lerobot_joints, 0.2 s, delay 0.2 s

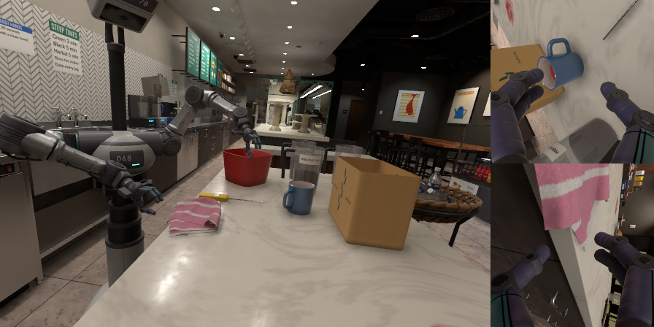R joints 111 24 57 121 13 51 -70, 399 13 900, 78 49 -40, 34 21 92, 34, tips 0 -23 96, 8 22 97, -8 22 97. L joints 170 23 -26 94 31 -34 -66, 399 362 1041, 73 -12 -67, -66 11 -74, 44, tips 0 28 96, 8 -27 97, -8 -28 97. Torso joints 228. Camera 1007 -164 1176, -76 61 -22, 61 79 8
{"right_j1.pos": 110.8, "right_j2.pos": 24.2, "right_j3.pos": 56.8, "right_j4.pos": 120.6, "right_j5.pos": 12.8, "right_j6.pos": 50.9, "right_j7.pos": -69.8, "right_grip.pos": 41, "right_thumb_x.pos": 0.0, "right_thumb_y.pos": -23.3, "right_thumb_z.pos": 95.7, "right_index_x.pos": 7.6, "right_index_y.pos": 22.4, "right_index_z.pos": 96.8, "right_middle_x.pos": -7.6, "right_middle_y.pos": 22.4, "right_middle_z.pos": 96.7, "left_j1.pos": 169.6, "left_j2.pos": 22.8, "left_j3.pos": -26.1, "left_j4.pos": 93.7, "left_j5.pos": 30.6, "left_j6.pos": -33.9, "left_j7.pos": -66.2, "left_grip.pos": 53, "left_thumb_x.pos": 0.0, "left_thumb_y.pos": 28.3, "left_thumb_z.pos": 96.1, "left_index_x.pos": 7.6, "left_index_y.pos": -26.9, "left_index_z.pos": 96.6, "left_middle_x.pos": -7.6, "left_middle_y.pos": -27.6, "left_middle_z.pos": 96.7, "t1.pos": 228.3}

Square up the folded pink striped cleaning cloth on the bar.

{"right_j1.pos": 104.2, "right_j2.pos": 26.2, "right_j3.pos": 56.0, "right_j4.pos": 122.5, "right_j5.pos": 0.4, "right_j6.pos": 55.3, "right_j7.pos": -66.4, "right_grip.pos": 42, "right_thumb_x.pos": 0.0, "right_thumb_y.pos": -23.4, "right_thumb_z.pos": 95.7, "right_index_x.pos": 7.6, "right_index_y.pos": 22.7, "right_index_z.pos": 96.8, "right_middle_x.pos": -7.6, "right_middle_y.pos": 22.3, "right_middle_z.pos": 96.8, "left_j1.pos": 169.6, "left_j2.pos": 22.8, "left_j3.pos": -26.1, "left_j4.pos": 93.6, "left_j5.pos": 30.6, "left_j6.pos": -33.9, "left_j7.pos": -66.2, "left_grip.pos": 54, "left_thumb_x.pos": 0.0, "left_thumb_y.pos": 28.1, "left_thumb_z.pos": 96.2, "left_index_x.pos": 7.6, "left_index_y.pos": -26.5, "left_index_z.pos": 96.6, "left_middle_x.pos": -7.6, "left_middle_y.pos": -27.9, "left_middle_z.pos": 96.7, "t1.pos": 228.3}
